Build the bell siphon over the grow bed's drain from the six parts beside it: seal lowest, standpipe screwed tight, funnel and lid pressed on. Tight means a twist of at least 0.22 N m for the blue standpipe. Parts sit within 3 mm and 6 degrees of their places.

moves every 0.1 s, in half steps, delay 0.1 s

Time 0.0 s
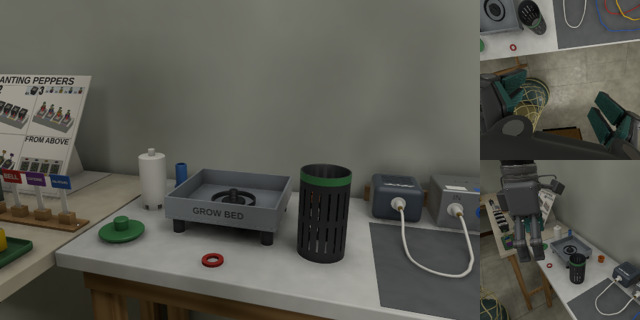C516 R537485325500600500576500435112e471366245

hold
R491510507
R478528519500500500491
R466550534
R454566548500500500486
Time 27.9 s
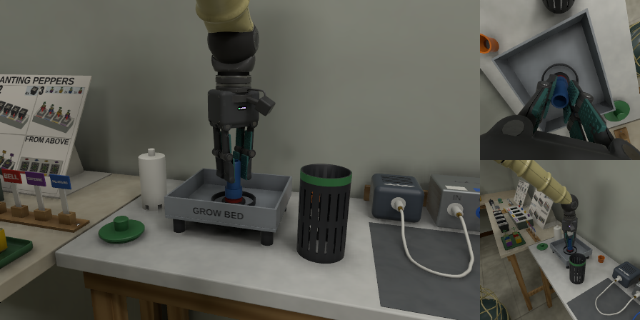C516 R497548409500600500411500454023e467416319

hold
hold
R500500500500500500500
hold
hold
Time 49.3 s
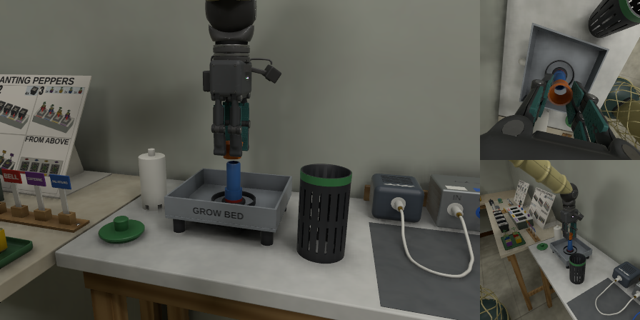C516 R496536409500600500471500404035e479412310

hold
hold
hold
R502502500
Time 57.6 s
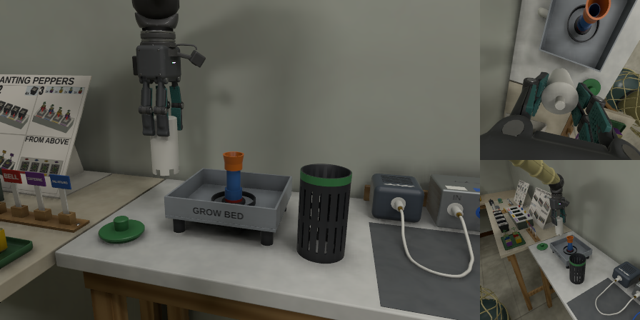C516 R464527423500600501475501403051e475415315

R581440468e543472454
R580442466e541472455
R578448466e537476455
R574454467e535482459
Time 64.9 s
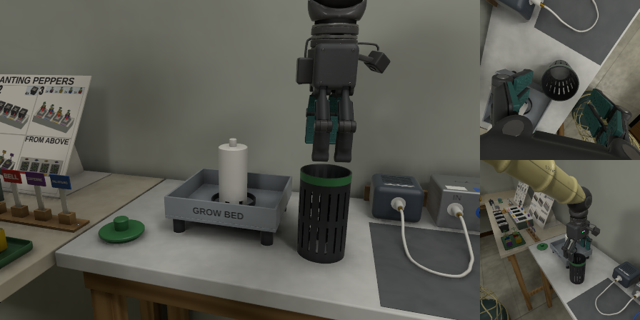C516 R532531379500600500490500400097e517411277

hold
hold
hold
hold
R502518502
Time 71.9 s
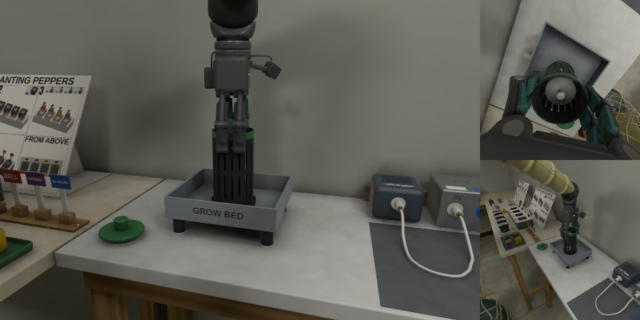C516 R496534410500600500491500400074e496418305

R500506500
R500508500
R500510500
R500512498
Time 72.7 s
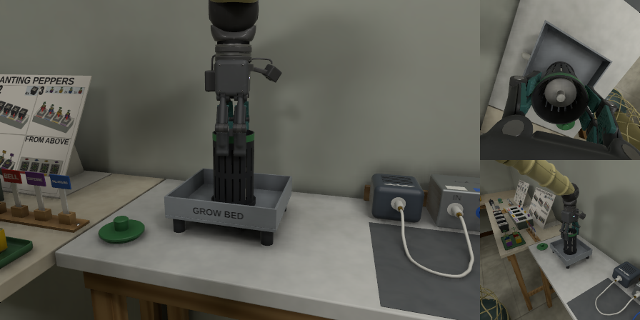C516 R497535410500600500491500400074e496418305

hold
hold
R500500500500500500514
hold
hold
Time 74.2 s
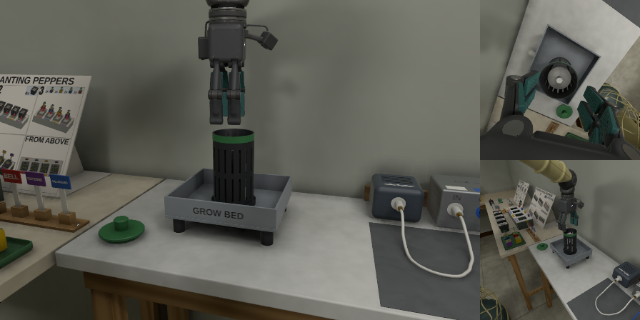C516 R493521408500600500491500400080e493410300

R408534475500500500485e467484508
R408544473
R412542471500500502492
R410542473
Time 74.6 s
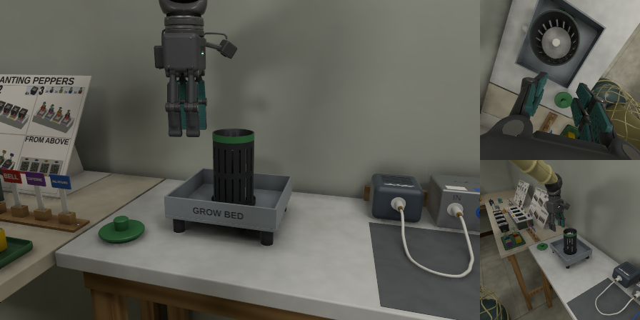C516 R475526403501600500491500400054e485405301

R410546475e460496521
R419554478e463504527
R429562479e463512531
R445570483e470522534
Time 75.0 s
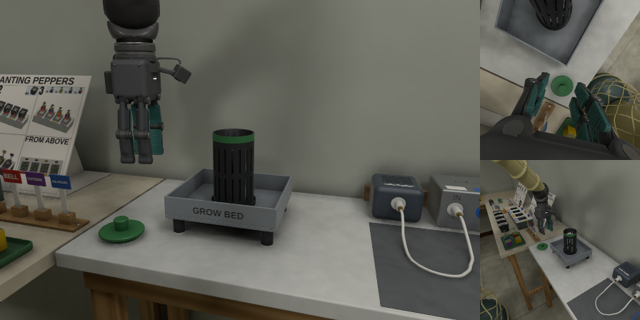C516 R456537397500600500491501400048e476404305

R462574489e478530535
R481564492500500500500e488530530
R493548495
R500524498500500500500
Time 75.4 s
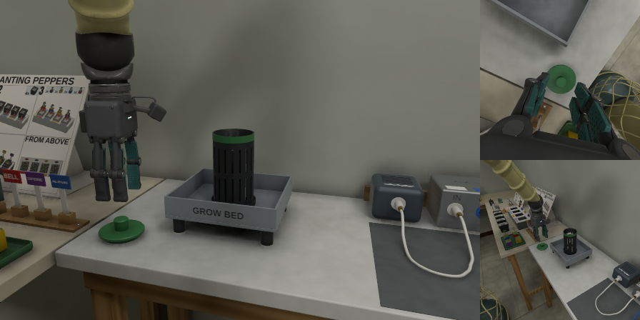C516 R447552394500600500491500400048e470409312

hold
R500500500
hold
hold
R498516498
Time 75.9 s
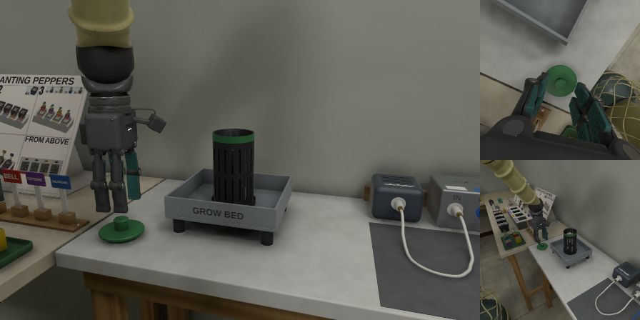C516 R447555394500600500491500400048e470411314

R498534498
R498542500
R498538502
R500528500
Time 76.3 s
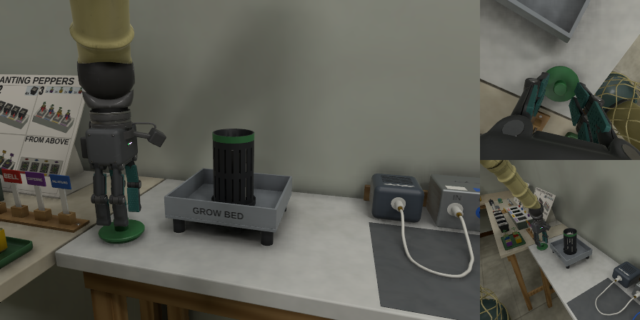C516 R447562394500600500491500400048e469414317

R500518500
R500508500
hold
hold
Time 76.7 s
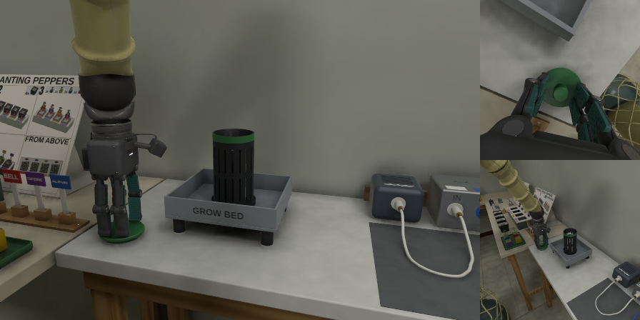C516 R447566394500600500491500400048e468417319

R500498500500500500464
hold
hold
hold
hold
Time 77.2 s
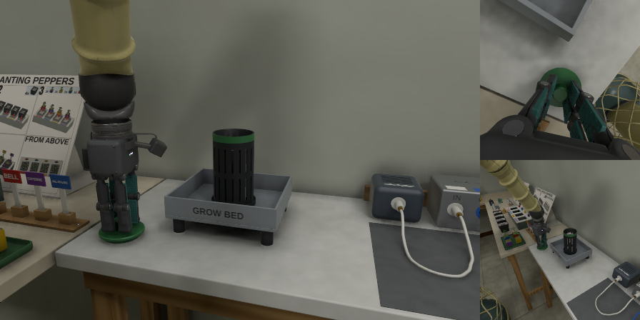C516 R447566394500600500491500400022e468417319

hold
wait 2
R500476500e509488489
R502448500e511472476
R506418501e513456462
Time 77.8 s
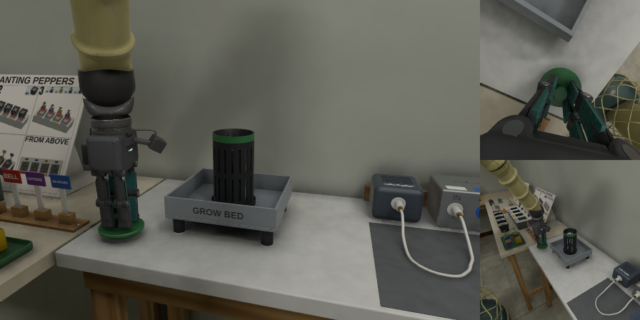C516 R447562394500600500491500400022e469416318

R512402503e517452456
R526392511e522452451
R540396515e529462454
R552408516e533474458
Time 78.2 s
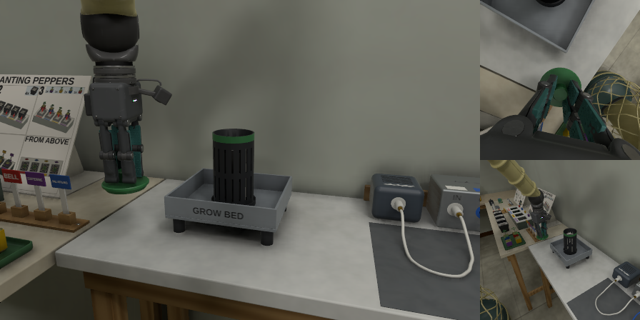C516 R451541396500600500491500400022e472405309

R562418516e536482463
R574428525e537494471
R582436530e538502479
R592446529e540510485
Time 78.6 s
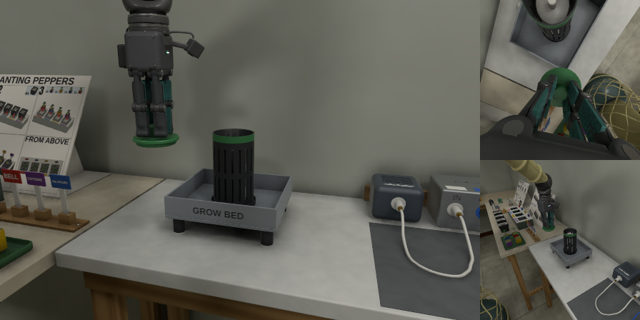C516 R465523400500600500491500400022e480401300

R598450528e541514487
R600456526e539518489
R591466523e532520496
R575492519e527524503
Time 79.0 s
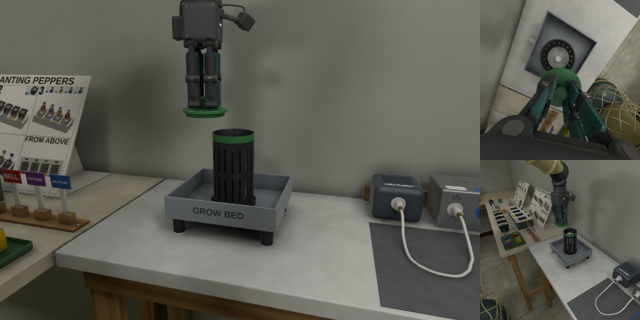C516 R487513406499600500491500400022e489404297

R554520513
R529538508
R510540503
R500526502
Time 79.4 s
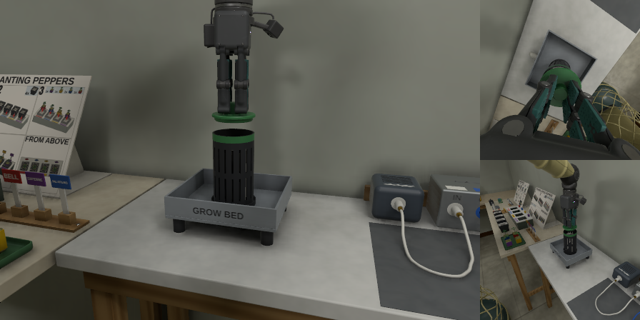C516 R497518409500600500491500400022e494410299

R498512500
hold
R496500500
hold
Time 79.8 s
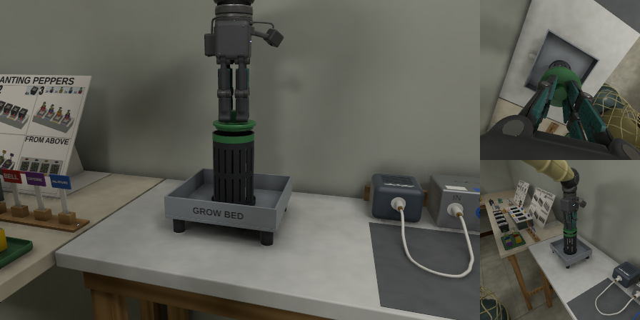C516 R497520409500600500491500400022e494411300

hold
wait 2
R500502500
R500506504
R501510506
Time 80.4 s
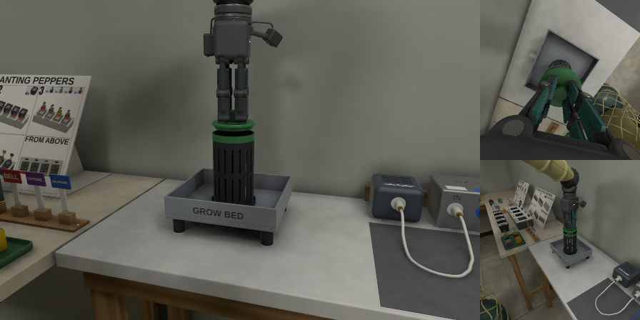C516 R496520409500600500491500400022e494411300

R500510504
R500508500
R500508498
R500510498
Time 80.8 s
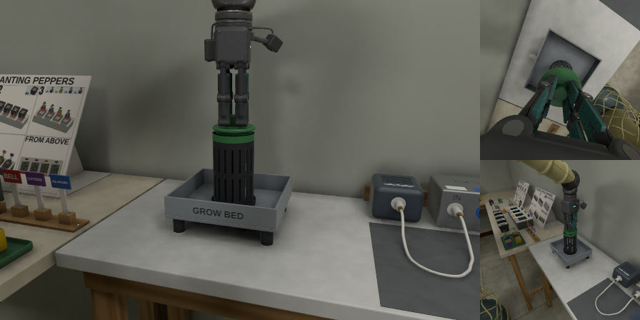C516 R497522410500600500491500400022e494413302

R500510500
R500510500
R500512500e508508501
R500516502
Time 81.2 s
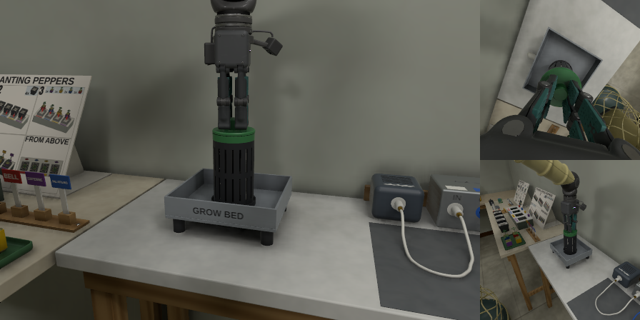C516 R497524410500600500491500400022e494413302

R502522502
R502524502
R500502502
hold
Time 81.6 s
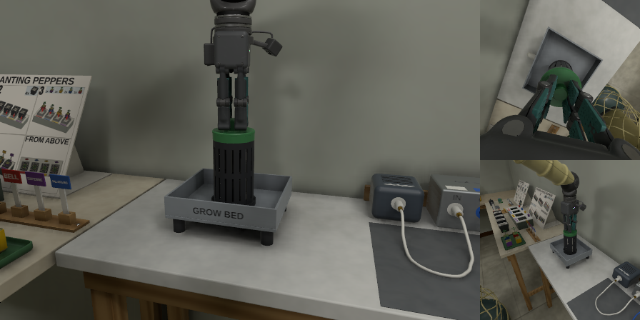C516 R496524410500600500491500400022e495414302

hold
hold
hold
hold
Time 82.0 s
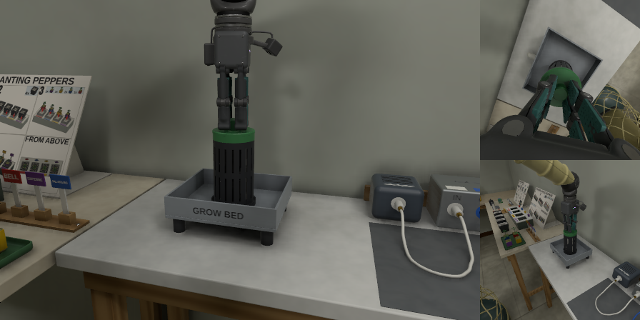C516 R496524410500600500491500400022e495414302

R500500500
hold
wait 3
R500500500500500500518
hold
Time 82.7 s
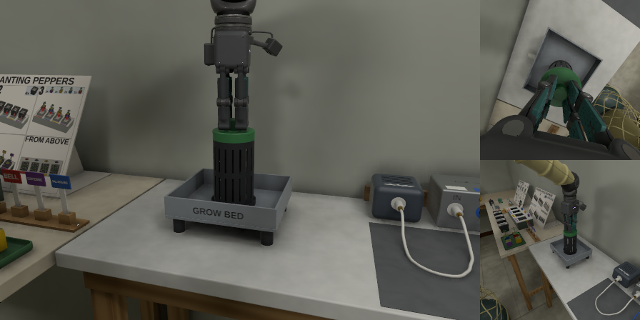C516 R497524410500600500491500400022e495413302

hold
hold
hold
hold
R500480500500500500503
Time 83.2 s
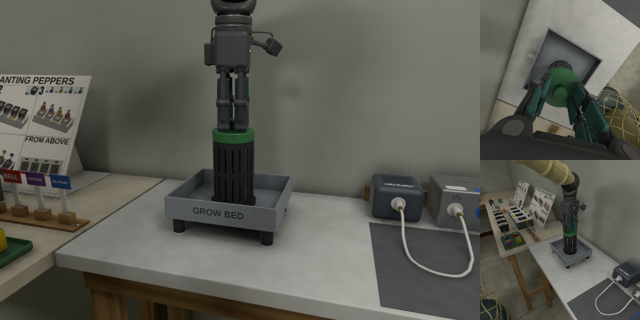C516 R497524410500600500491500400040e495413302

R498460498500500500518
R492444485
R482442470500500500526
R466450450e494448452
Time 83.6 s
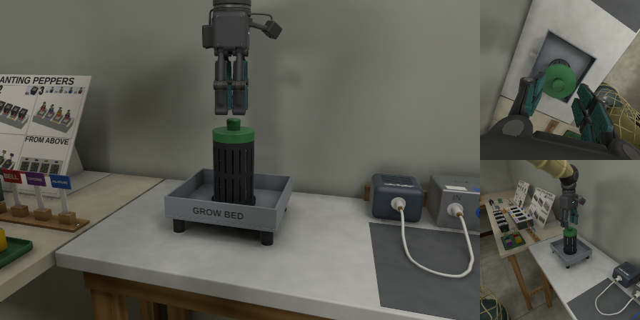C516 R496515408500600500491500400061e494409299

R452466435500500500529e493444446
R447480430e487446447
R447488432498500500506e486452453
R459494449
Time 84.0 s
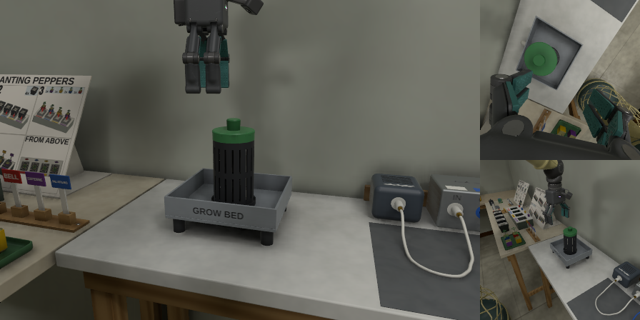C516 R486508394501600501491501400100e491397288

R474496465
R488500483
hold
hold
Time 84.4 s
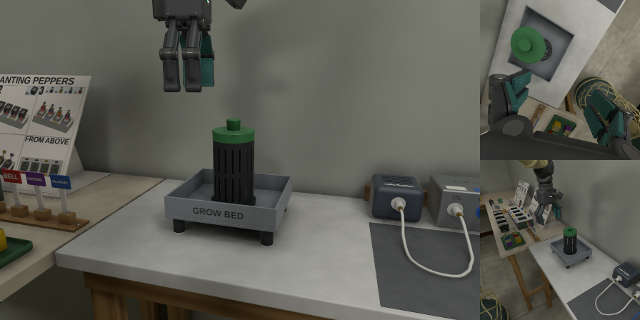C516 R481508387500600500491500400100e489392283

hold
hold
hold
hold
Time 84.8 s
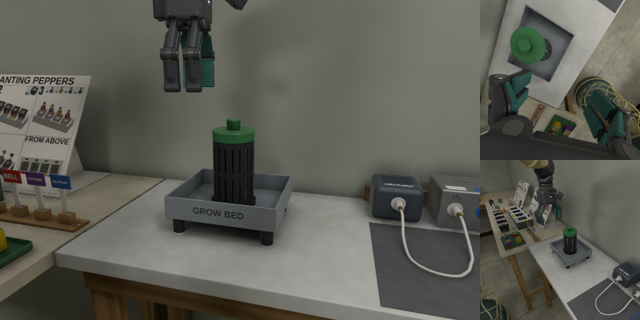C516 R481508388500600500491500400100e489392283

hold
hold
hold
hold
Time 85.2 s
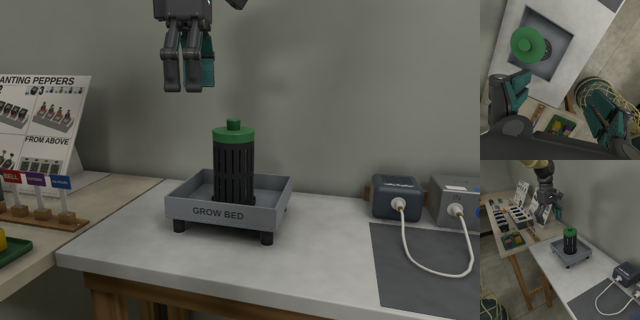C516 R481508388500600500491500400100e489392283

done
